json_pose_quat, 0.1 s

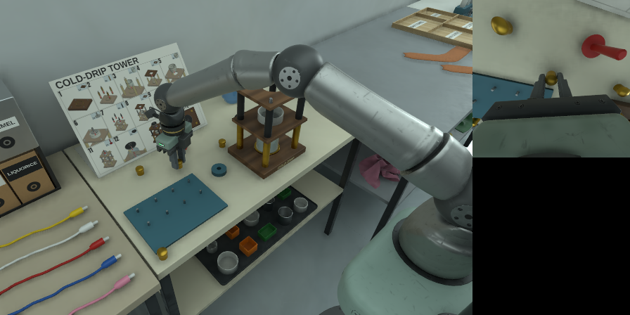R 689 222 35, 0 1 -100, 35 -94 0, 24. Base. Camera 30 561 690, 57 -49 -66, -65 -76 1
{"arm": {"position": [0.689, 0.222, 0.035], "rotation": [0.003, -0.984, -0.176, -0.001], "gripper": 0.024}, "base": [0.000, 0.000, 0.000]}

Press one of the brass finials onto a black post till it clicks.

{"arm": {"position": [0.692, 0.209, 0.069], "rotation": [0.002, -0.985, -0.170, 0.000], "gripper": 0.013}}
